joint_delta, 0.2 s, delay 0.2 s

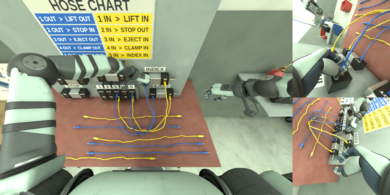R joints 135 86 67 122 67 -15 -111, 423 -322 1125, 23 -14 -96, 51 86 0, 22, tips 12 22 104, 20 56 105, 5 57 106, -8 34 55. L joints 116 18 47 86 12 -21 -104, 573 8 1054, 35 -2 -94, 5 100 0, 6, tips 13 -31 104, 17 -50 105, 3 -50 105, -8 -35 47. Torso joints 822. Base. Head 0 54. Camera 124 -3 1546, 58 0 -81, 0 -100 0

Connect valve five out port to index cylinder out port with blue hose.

R498496499498497501501499t500500500i500500500r500500500 L493498494474492481484494t504467480i499521490m501518490r500499500 B500500500
